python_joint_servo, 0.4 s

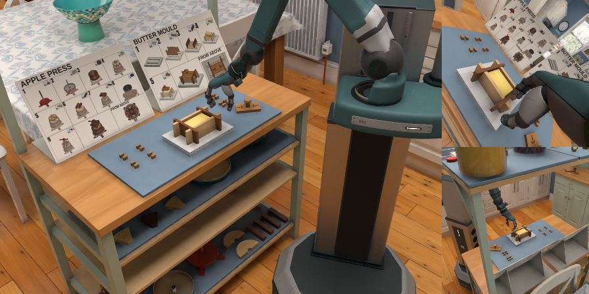R joints 101 33 124 -14 0, -19 -494 131, 0 0 -100, -19 -98 0, 50, tips 15 14 124, 21 79 125, 5 79 125. Torso joints 706. Base. Camera 1298 -49 961, -77 -26 -59, -30 95 -4
arm.servo_j([1.760, 0.581, 2.169, -0.252, 0.007])
arm.gripper.move(0.050)
arm.move_thumb(0.015, 0.014, 0.124)
arm.move_index(0.021, 0.079, 0.125)
arm.move_middle(0.005, 0.079, 0.125)
torso.move(0.706)
base.move(0.000, 0.000, 0.000)

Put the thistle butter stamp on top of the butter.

arm.servo_j([1.762, 0.582, 2.169, -0.251, 0.006])
arm.move_middle(0.004, 0.079, 0.125)
base.move(0.000, 0.000, -0.017)
